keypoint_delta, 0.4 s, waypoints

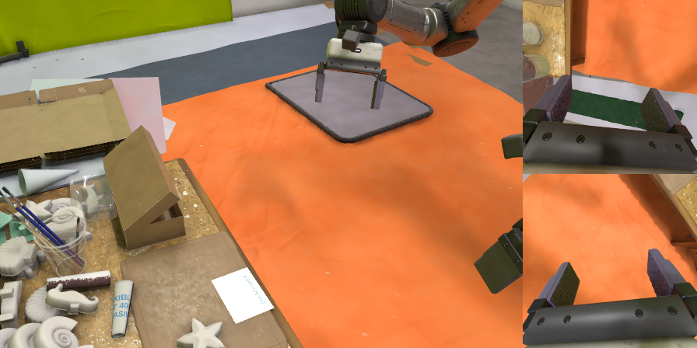R 159 452 854, -12 88 -46, -99 -8 11, 94. L 295 422 405, -28 93 23, 91 18 39, 94. Camera 670, 0 59 81, 100 0 0

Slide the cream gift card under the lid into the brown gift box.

R404566403526477491545489450 L500500500
